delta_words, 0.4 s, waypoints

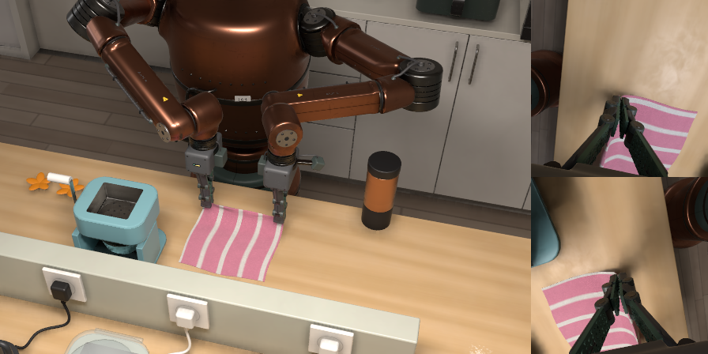R -135 1249 1264, 0 100 0, 28 0 96, 2. L 41 1250 1214, 0 100 0, -28 0 -96, 2. Camera 1299, 0 68 73, 100 -1 0

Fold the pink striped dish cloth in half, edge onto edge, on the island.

R left 3 up 19 near 11 tipaway 0 close 2 L left 3 up 19 near 12 tipright 1 close 2
